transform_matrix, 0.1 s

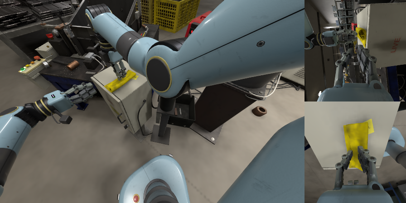R 556 -123 850, -1 0 -100, -96 -26 1, 16. L 531 16 868, 22 -97 -12, 6 14 -99, 15. Camera 132 -40 1194, 48 -32 -82, -55 -84 0
right matrix: 0.265 -0.964 -0.008 0.556 -0.964 -0.265 -0.003 -0.123 0.001 0.009 -1.000 0.850; gripper: 0.016
left matrix: -0.973 0.062 0.223 0.531 -0.213 0.138 -0.967 0.016 -0.091 -0.988 -0.121 0.868; gripper: 0.015

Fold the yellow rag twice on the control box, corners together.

right matrix: 0.265 -0.964 -0.007 0.565 -0.964 -0.265 -0.003 -0.120 0.001 0.008 -1.000 0.850
